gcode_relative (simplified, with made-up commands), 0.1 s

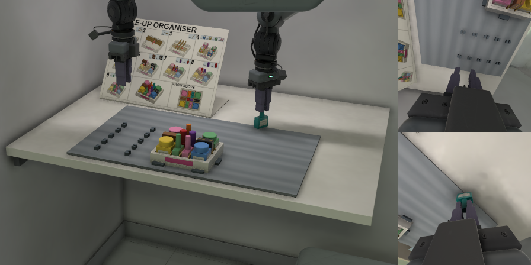R 418 -161 77, -1 0 -100, 49 -87 -1, 13. L 431 269 172, -1 0 -100, -89 46 1, 24. Base. Camera -1319 312 767, 90 -14 -40, -14 -99 3

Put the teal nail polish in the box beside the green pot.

T1 G91 G1 X0.0 Y0.0 Z5.5 A0.0 B0.0 C0.0 S0.0
